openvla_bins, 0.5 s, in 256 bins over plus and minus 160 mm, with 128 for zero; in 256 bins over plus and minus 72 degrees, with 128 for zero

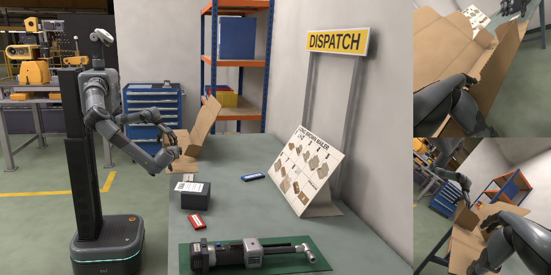R -179 123 1556, 9 60 80, 12 -80 59, 82, tips 16 -3 124, 28 96 125, 6 96 124, -17 96 122. L -269 40 1947, -1 96 29, -91 -13 40, 96, tips 18 8 122, 29 -106 123, 6 -107 124, -18 -107 121. Base. Camera 1522, 1 -95 -31

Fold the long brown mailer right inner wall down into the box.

65 173 89 150 156 129 220 128 128 128 128 128 128 128 128 128 128 128 128 128 128 128 128 128 128 221 128 128 128 128 128 128 128 128 128 128 128 128 128 128 128
